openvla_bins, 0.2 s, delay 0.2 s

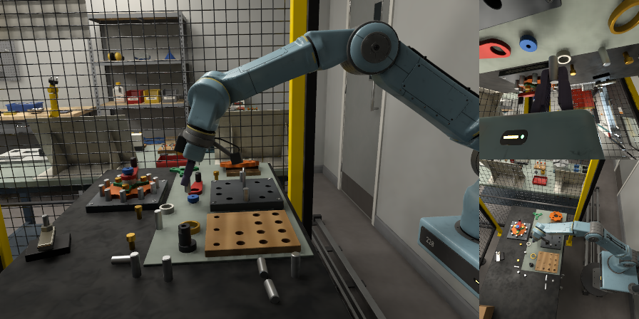R -119 44 766, -32 92 23, 7 27 -96, 12. Base. Camera 318, -3 -96 -27

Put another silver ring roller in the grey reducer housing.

144 122 148 128 128 128 0 128 128 128
